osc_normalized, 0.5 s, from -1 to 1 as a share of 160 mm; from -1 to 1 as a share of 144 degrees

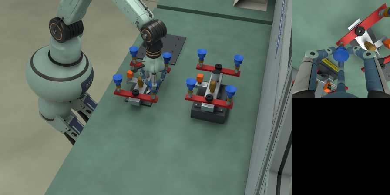R 444 -208 151, 0 0 -100, -34 94 0, 34, tips 0 -25 146, 21 13 146, -22 12 147. Base. Camera 808 -1449 1230, -23 71 -66, 96 30 -1

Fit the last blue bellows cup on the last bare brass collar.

[0.003, 0.002, 0.010, 0.000, 0.000, 0.000, 0.47, 0.006, -0.068, 0.026, 0.062, 0.045, 0.027, -0.088, 0.057, 0.039, 0.000, 0.000, 0.000]
